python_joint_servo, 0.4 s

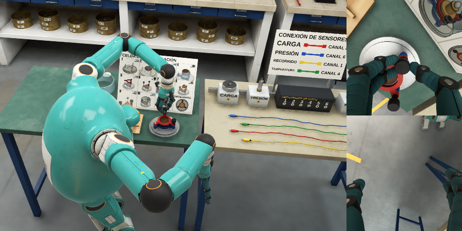R joints 65 111 -54 130 107 -81 -52, 297 -383 162, 0 0 -100, 0 100 0, 126, tips 0 -75 146, 12 74 147, -12 74 147. L joints 87 62 -76 114 -88 84 85, 400 167 86, -2 1 -100, 97 25 -2, 16, tips 0 16 146, 12 -18 147, -12 -17 146. Torso joints 485. Base. Camera -185 -1083 1260, 34 67 -66, 91 -42 4
right.servo_j([1.129, 1.929, -0.945, 2.266, 1.871, -1.413, -0.903])
right.gripper.move(0.126)
right.move_thumb(0.000, -0.075, 0.146)
right.move_index(0.012, 0.074, 0.147)
right.move_middle(-0.012, 0.074, 0.147)
left.servo_j([1.518, 1.073, -1.334, 1.997, -1.528, 1.462, 1.491])
left.gripper.move(0.016)
left.move_thumb(0.000, 0.016, 0.146)
left.move_index(0.012, -0.018, 0.147)
left.move_middle(-0.012, -0.017, 0.146)
torso.move(0.485)
base.move(0.000, 0.000, 0.000)

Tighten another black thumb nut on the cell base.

left.servo_j([1.507, 1.064, -1.318, 2.010, -1.551, 1.478, 0.805])
left.gripper.move(0.002)
left.move_thumb(0.000, 0.008, 0.143)
left.move_index(0.012, -0.010, 0.145)
left.move_middle(-0.012, -0.012, 0.145)
